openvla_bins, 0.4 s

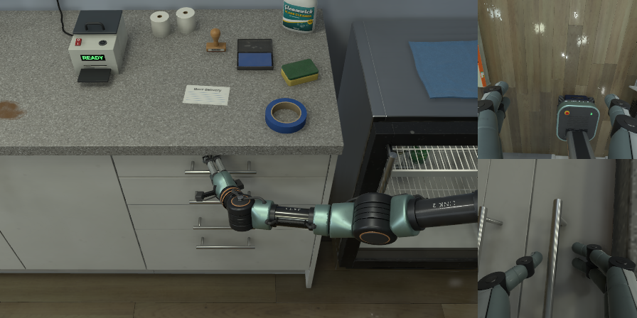R -77 28 1457, -36 -44 82, -15 -84 -51, 40, tips 0 -29 145, 12 28 147, -12 28 146. L -39 611 864, 2 64 77, 1 -77 64, 126, tips 0 75 145, 12 -74 147, -12 -74 147. Camera 1172, -1 -64 -77

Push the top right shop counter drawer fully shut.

129 156 104 128 128 128 195 128 104 128 128 152 128 128 155 127 128 126 129 128 128 128 255 128 128 128 128 128 128 128 128 128
